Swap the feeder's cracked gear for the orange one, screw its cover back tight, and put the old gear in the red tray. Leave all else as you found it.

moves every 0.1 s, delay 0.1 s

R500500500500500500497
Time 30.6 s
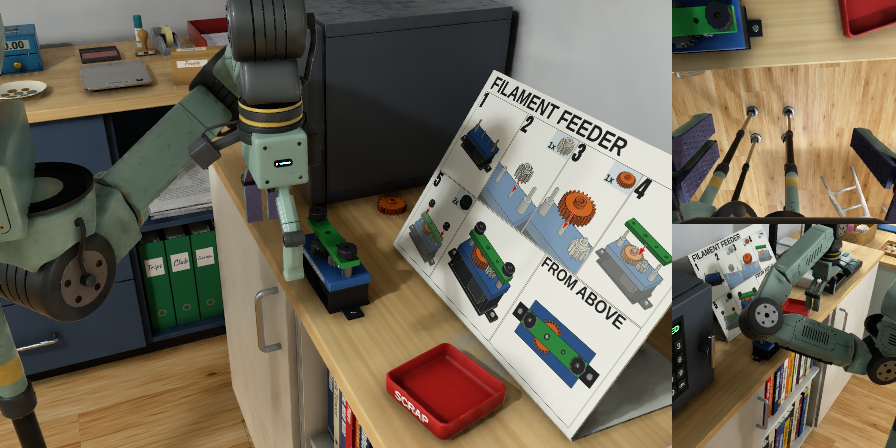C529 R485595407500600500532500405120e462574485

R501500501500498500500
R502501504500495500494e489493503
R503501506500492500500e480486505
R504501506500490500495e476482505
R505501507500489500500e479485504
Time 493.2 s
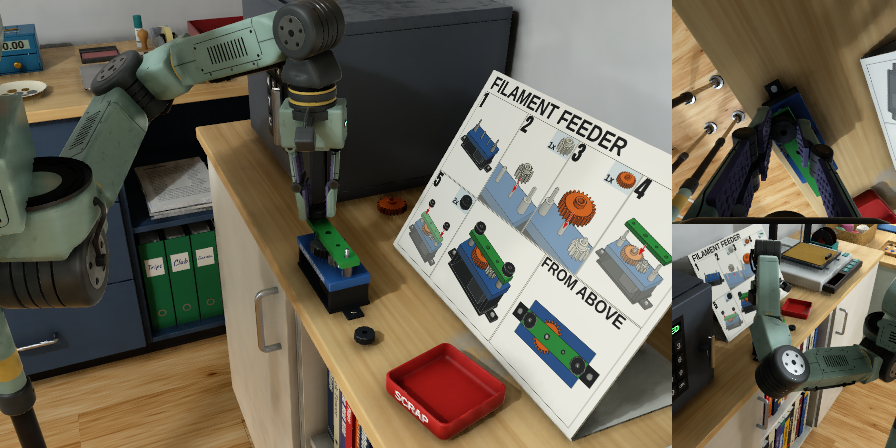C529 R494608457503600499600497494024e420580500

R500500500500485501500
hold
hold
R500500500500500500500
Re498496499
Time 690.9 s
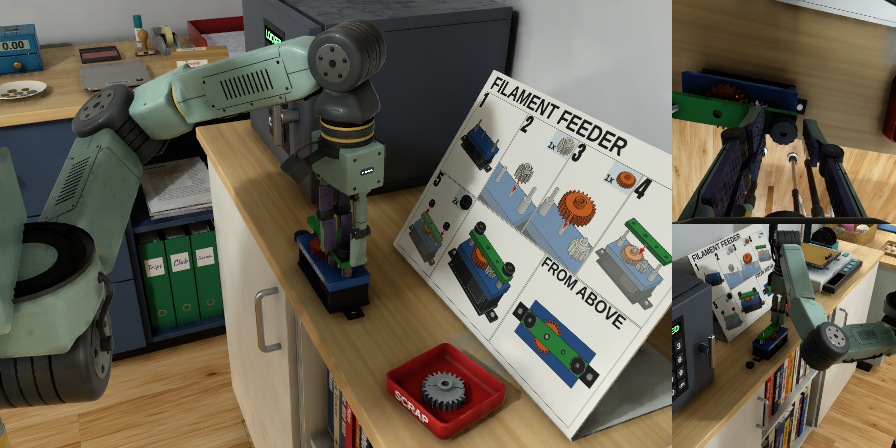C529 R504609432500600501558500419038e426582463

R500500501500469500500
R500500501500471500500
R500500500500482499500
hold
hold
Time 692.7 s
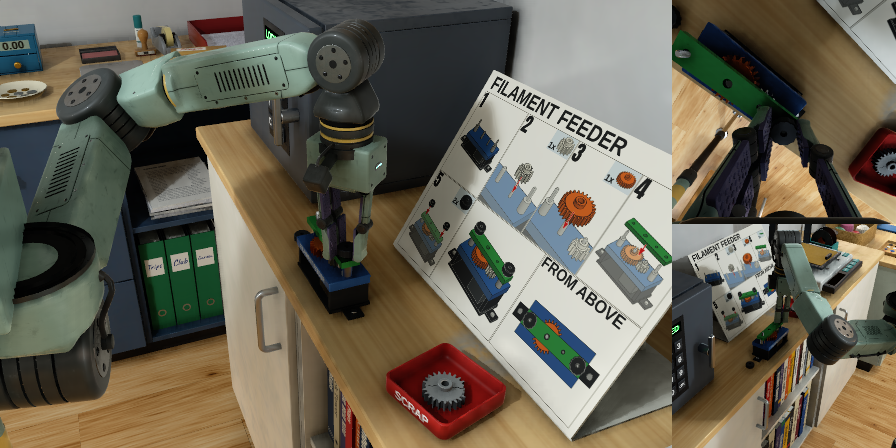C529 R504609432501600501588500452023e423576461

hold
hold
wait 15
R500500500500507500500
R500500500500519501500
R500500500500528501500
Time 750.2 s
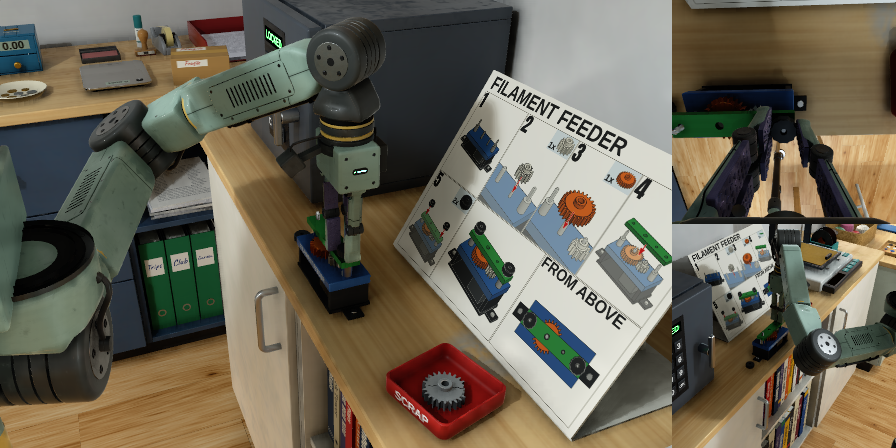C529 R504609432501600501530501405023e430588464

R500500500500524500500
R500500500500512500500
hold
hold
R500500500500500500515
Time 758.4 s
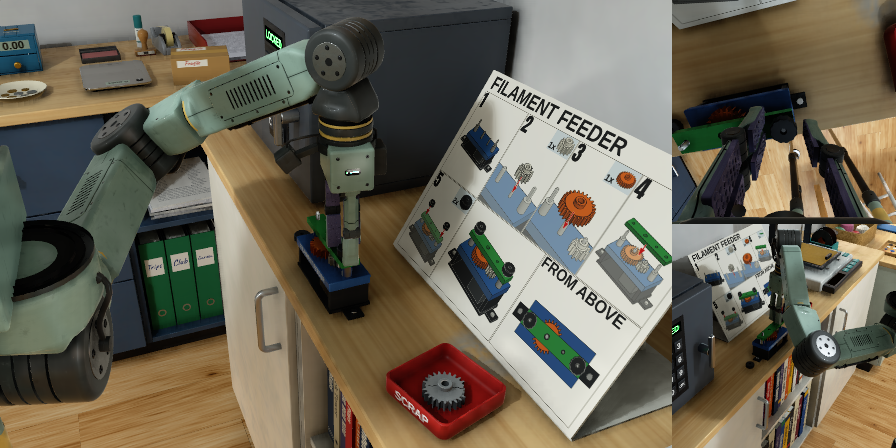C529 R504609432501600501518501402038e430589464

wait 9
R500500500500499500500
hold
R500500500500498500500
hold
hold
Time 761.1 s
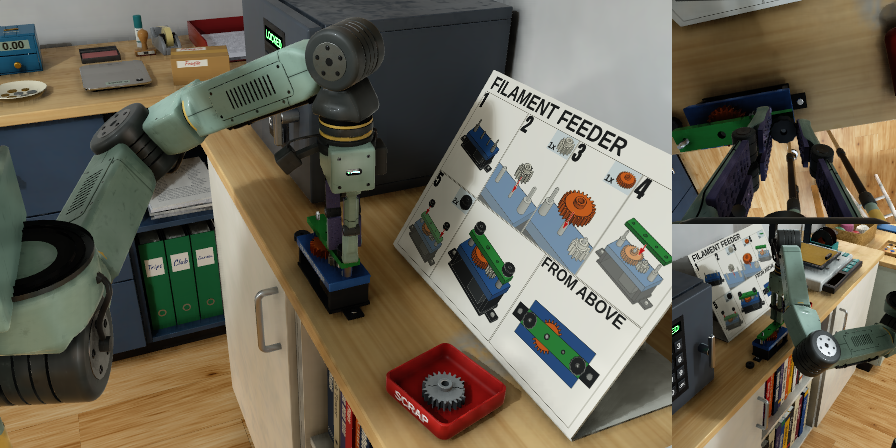C529 R504609432501600501520501402024e430589464

R500500500
hold
hold
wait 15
R500500500500501500500
R500500500500505500500
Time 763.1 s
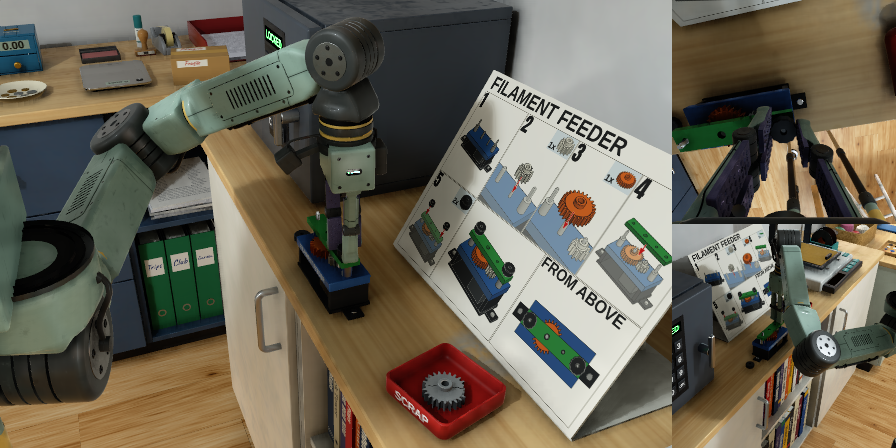C529 R504609432501600501520501402023e430589464

R500500500500509500500
R500500500500511500500
R500500500500499500500
hold
hold
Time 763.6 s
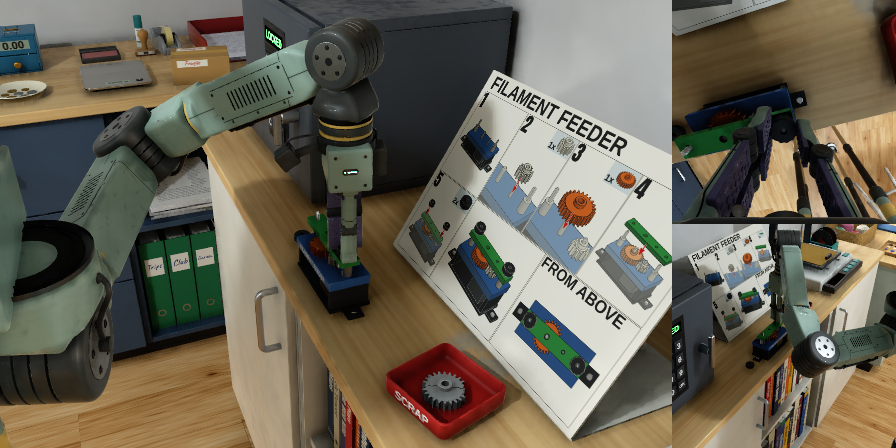C529 R504609432501600501514500401024e431590464

hold
hold
R500500500500499500514
hold
hold
hold
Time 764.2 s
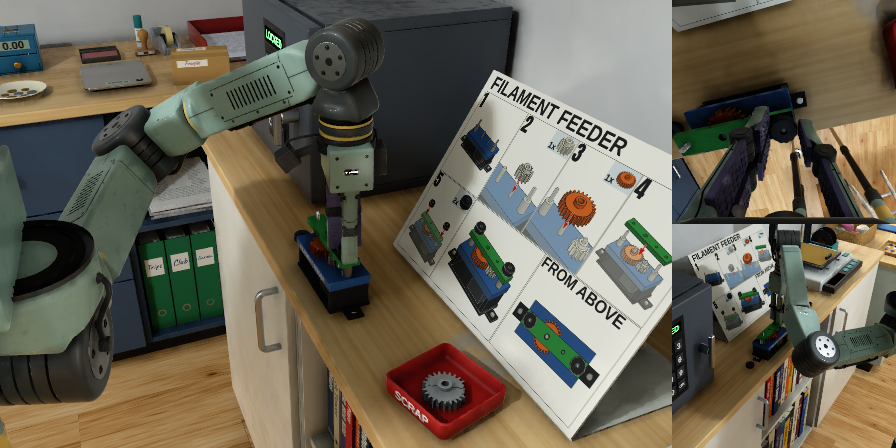C529 R504609432501600501516500401032e431590464

hold
hold
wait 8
R500495501500497500500e496490497
R500490501500493500500e492481495
R499487501500490500500e489474493
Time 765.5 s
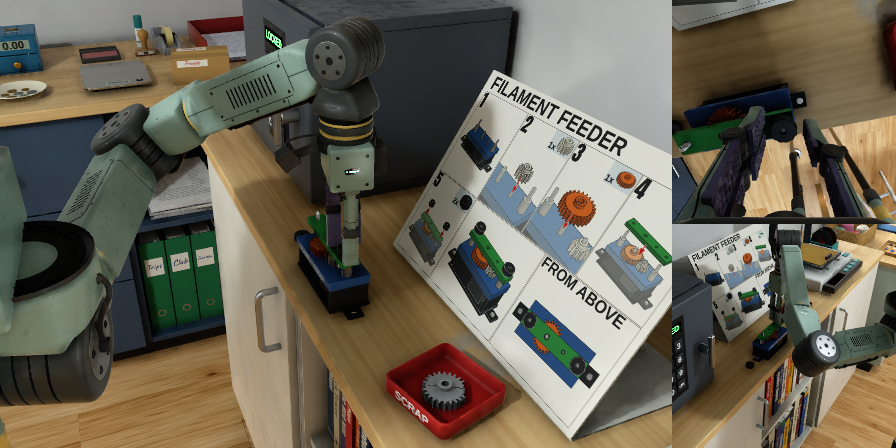C529 R504608432501600501518500402038e430588464

R499486502500489500500e486469492
R497487507500488500500e483469490
R496488511500488500500e481471489
R495491515499487500500e479475488
R493495517499485500504
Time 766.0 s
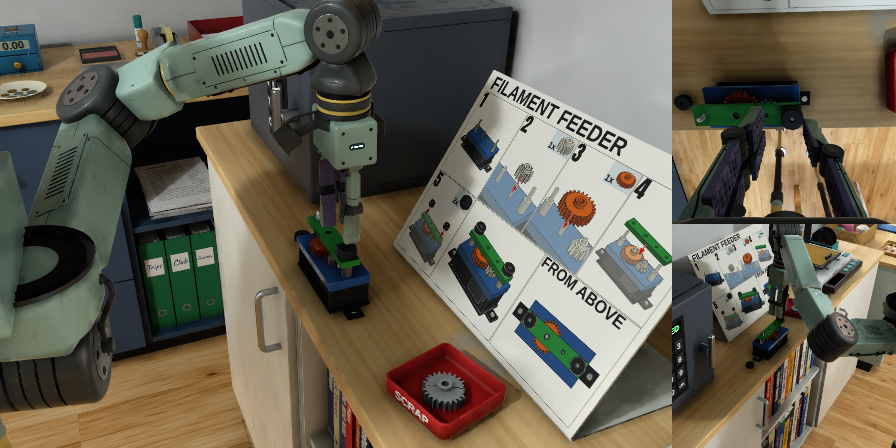C529 R503601435501600501537501407038e422573459

R491498519500484500500
R491499521500484499500
R490500522500483500500
R489500522500482500500
R490500523500482500500
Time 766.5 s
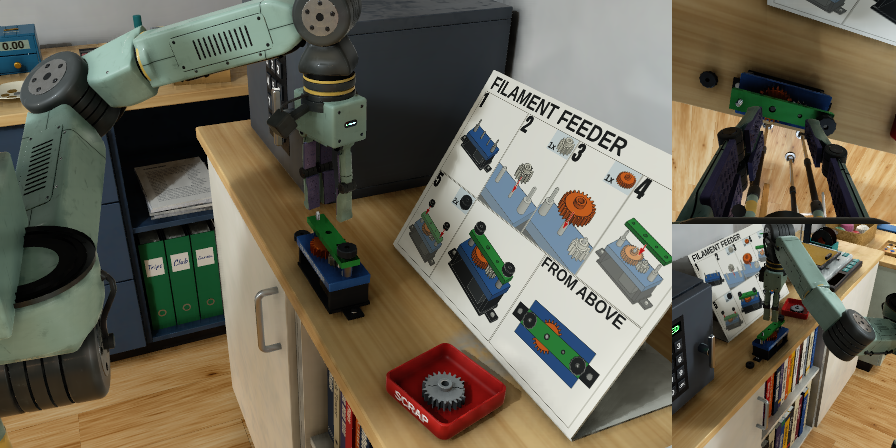C529 R498600445501600500563500422042e414569456

R490500523500482500500
R490500524500482500500e491501498
R489500524501481500500
R490500524501481500500
R491499524500481500500
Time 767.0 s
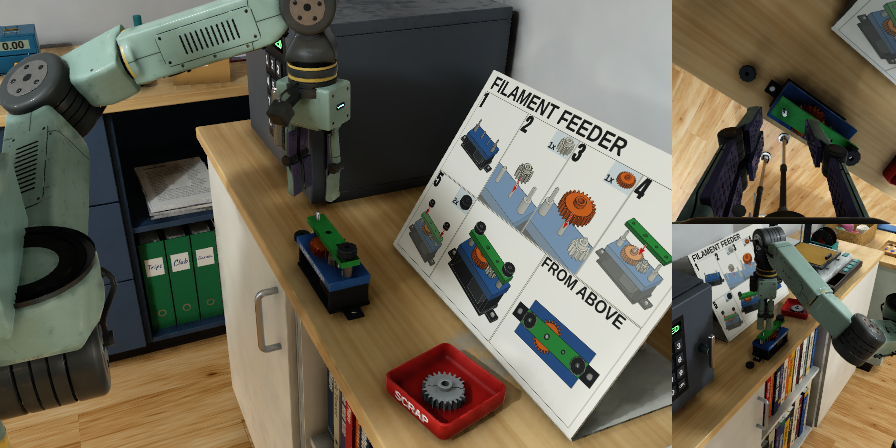C529 R493600458501600500586499449042e407569455

R492499524500482500500e496501500
R491502523500481501500
R492508520500481500500
R494515517500482500500
R497521510500482500500
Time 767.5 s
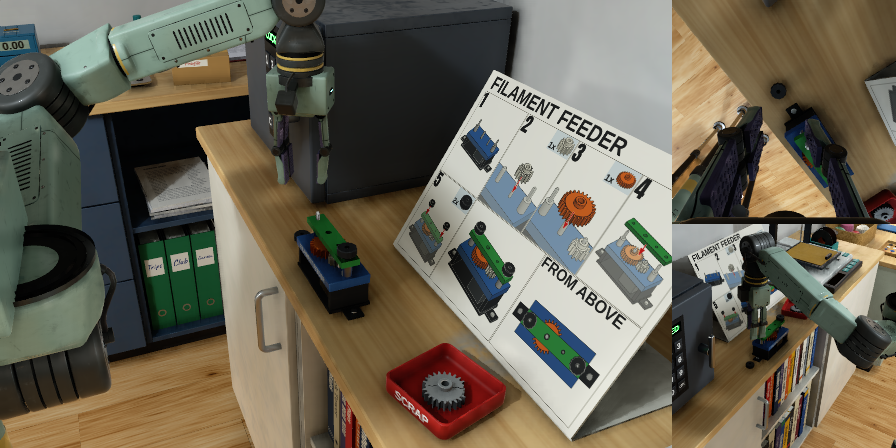C529 R488601471500600500598500482042e404569454

R498524504500482500500
R499524500501483500500
R500522499500484500500
R501522499500485500500
R500522500500485500500
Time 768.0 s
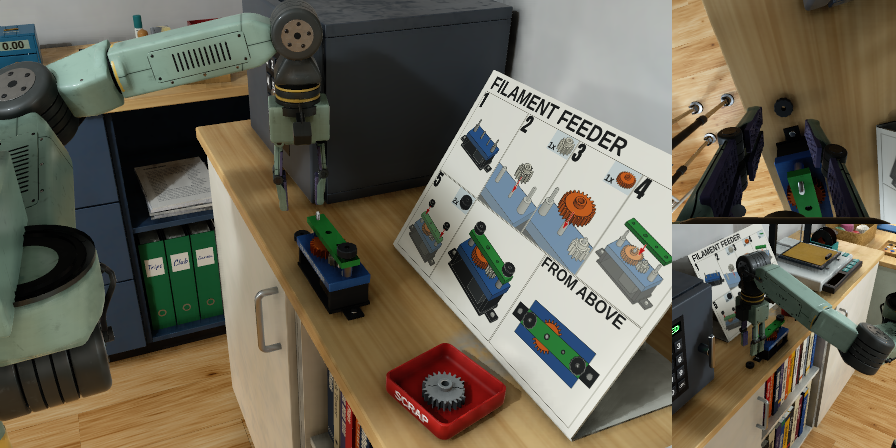C529 R487613473500600500599500515042e401572454

R499520500500486500500
R499519500500487500500
R500517500500492500500
R500514500500497500500
R500512500
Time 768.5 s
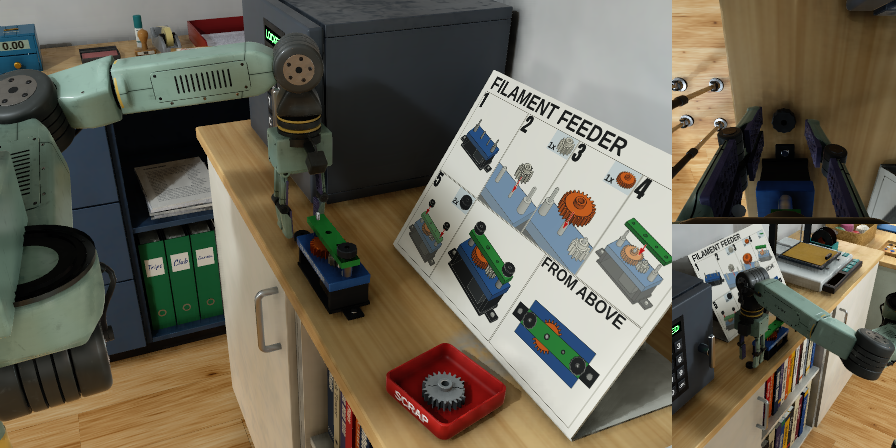C529 R487624473500600500593500538042e400575455

R501511500
hold
R500502500
hold
hold
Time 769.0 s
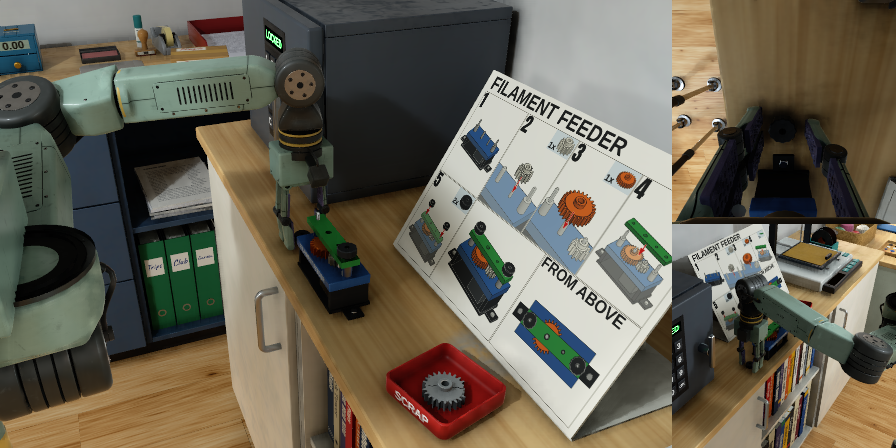C529 R487628473500600500592500538042e399577456

R500500500500500500473
hold
hold
hold
hold
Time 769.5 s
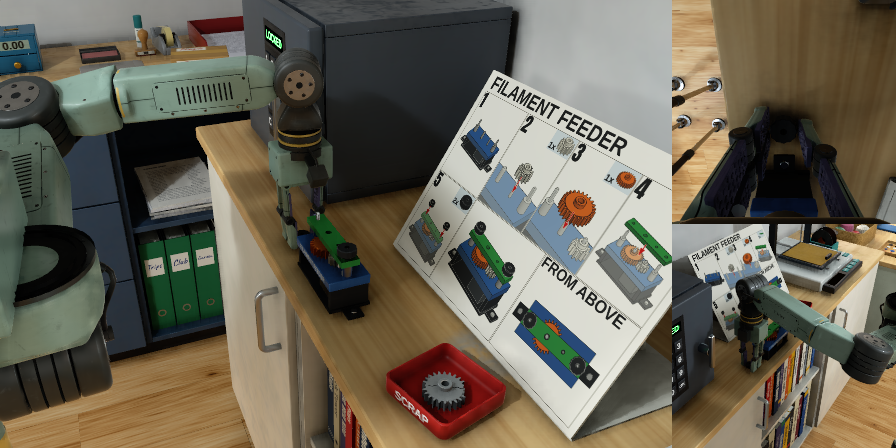C529 R487628473500600500592500538025e399577455

hold
hold
hold
hold
hold
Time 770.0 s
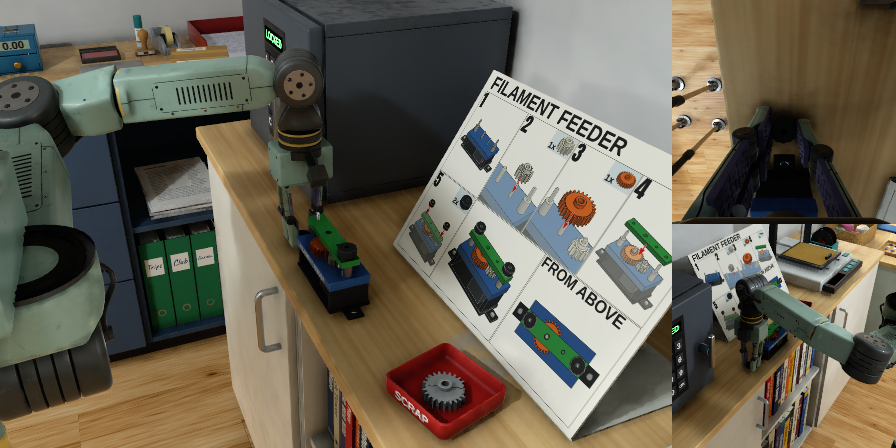C529 R487628473500600500592500538024e399577455

R500494501
R500488501
R500484501
R500482500
R500480500
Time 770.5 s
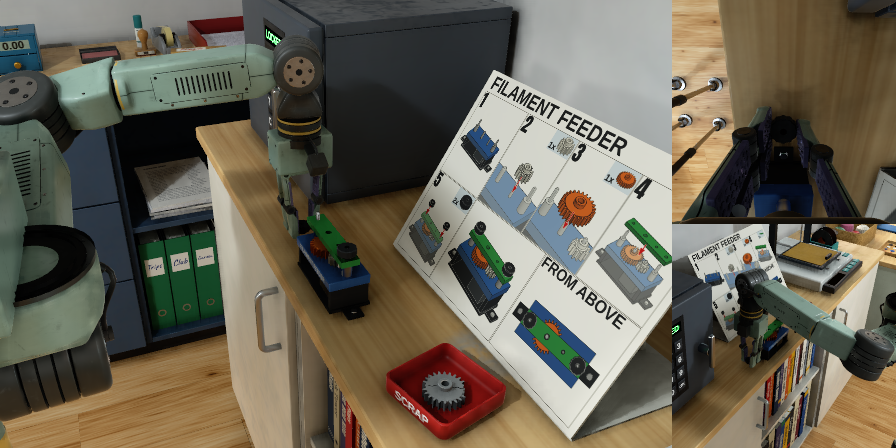C529 R487623474500600500592500538024e400575455

R500478501
R499476502
R498475502
R499474500e504497499
R501475499
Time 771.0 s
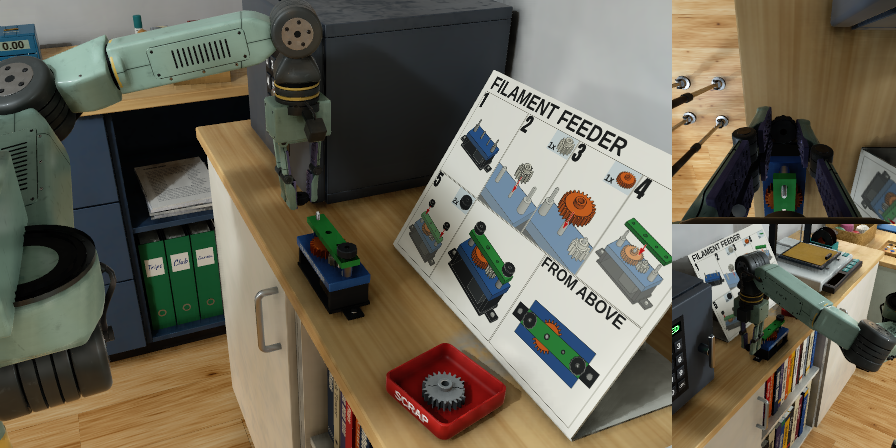C529 R487610474500600500592500538024e401570453

R504478493e508499502
R506480486
R507488481e507501503
R508494477
R509499477
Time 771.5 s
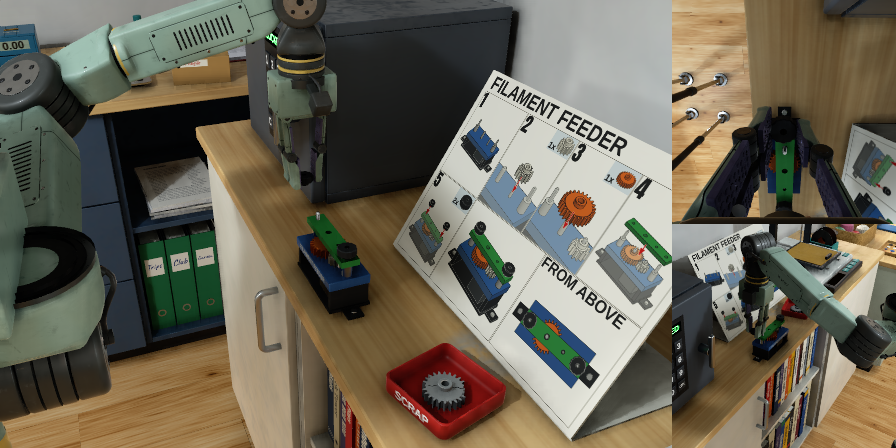C529 R489600468500600501592500538024e405569454

R509501478
R508505482
R507508485
R504510491
R503510495
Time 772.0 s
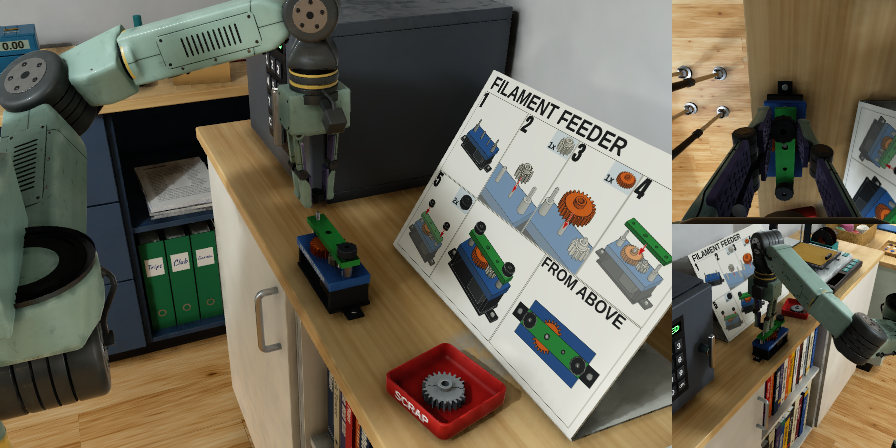C529 R493603457500600500592500538024e407568455

R501507499
R500503500
hold
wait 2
R501501500
hold
